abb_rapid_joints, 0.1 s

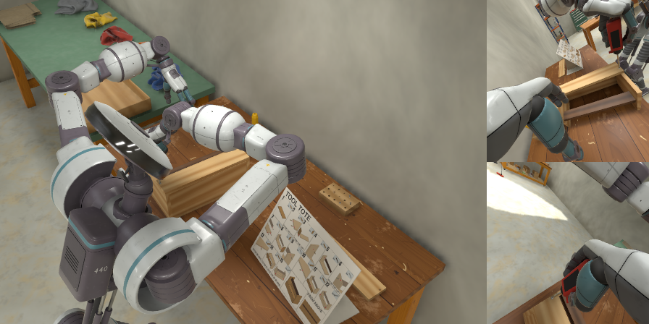R joints 120 -6 -93 101 105 -48 -19, 364 397 301, 1 3 -100, -52 86 2, 32, tips 0 31 149, 30 77 152, 8 89 154. L joints 135 77 -113 73 133 -87 -89, 627 624 311, -1 -1 -100, -14 99 -1, 103, tips 21 4 153, 30 -119 155, 6 -120 154. Torso joints 467. Base. Camera -249 -894 1500, 47 58 -66, 77 -64 -1
T_ROB_R: MoveAbsJ [120.4,-5.9,-93.4,101.4,105.3,-48.2,-18.9], vmax, fine, tool0;
T_ROB_R: g_MoveTo 32.0;
T_ROB_R: Set_thumb [0.2,30.9,149.4];
T_ROB_R: Set_index [30.2,77.4,152.5];
T_ROB_R: Set_middle [8.5,89.1,154.3];
T_ROB_L: MoveAbsJ [134.5,77.3,-113.2,73.3,132.9,-86.9,-88.8], vmax, fine, tool0;
T_ROB_L: g_MoveTo 103.4;
T_ROB_L: Set_thumb [21.4,3.9,153.0];
T_ROB_L: Set_index [29.7,-119.3,154.6];
T_ROB_L: Set_middle [6.2,-120.4,154.1];
Set_torso [466.6];
Set_base [0.0,0.0,0.0];

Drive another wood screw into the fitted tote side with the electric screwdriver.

T_ROB_R: MoveAbsJ [120.1,-6.0,-94.2,101.1,104.9,-47.8,-18.0], vmax, fine, tool0;
T_ROB_R: g_MoveTo 17.2;
T_ROB_R: Set_thumb [24.9,77.6,133.7];
T_ROB_R: Set_index [29.4,54.4,142.9];
T_ROB_R: Set_middle [6.9,68.7,148.1];
T_ROB_L: MoveAbsJ [134.4,77.1,-113.2,72.9,133.0,-87.0,-89.0], vmax, fine, tool0;
T_ROB_L: g_MoveTo 103.5;
T_ROB_L: Set_thumb [21.4,3.9,152.9];
T_ROB_L: Set_middle [6.2,-120.2,154.0];
Set_base [-0.2,-0.2,0.0];
